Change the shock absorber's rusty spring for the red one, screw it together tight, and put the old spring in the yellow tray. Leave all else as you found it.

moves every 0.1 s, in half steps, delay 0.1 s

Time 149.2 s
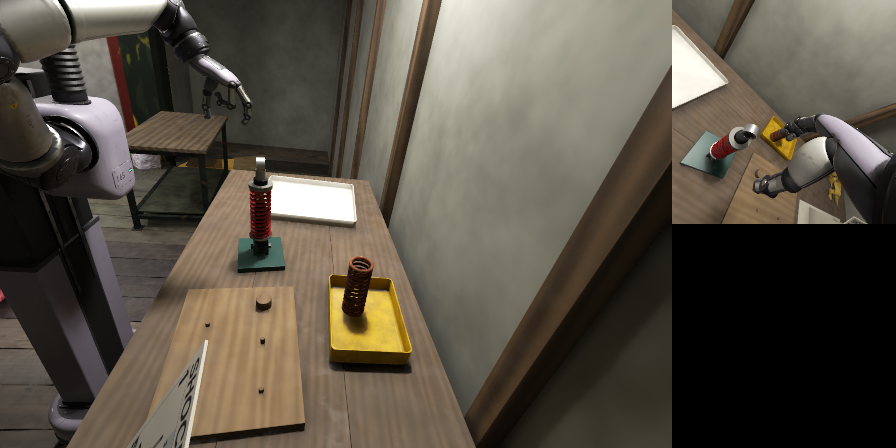C530 R446542419499600501600501495066t512500604i520578605m506579605r491534555e394514351

hold
hold
hold
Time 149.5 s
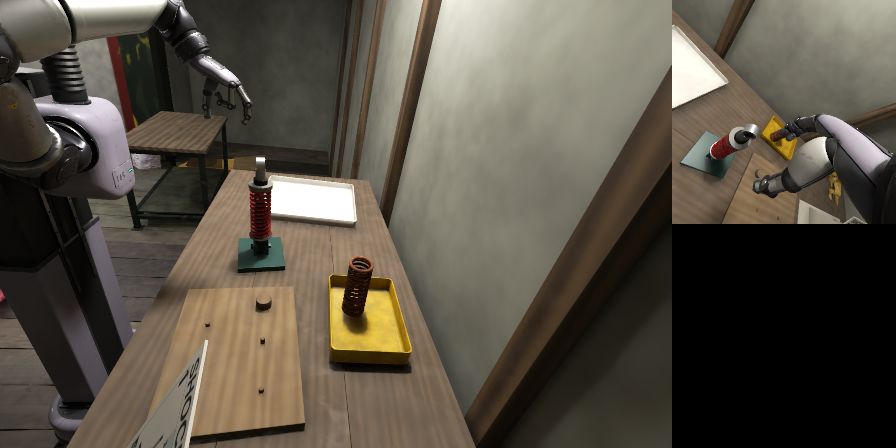C530 R446542419499600501600501495066t512500604i520578605m506579605r491534555e394514351

done
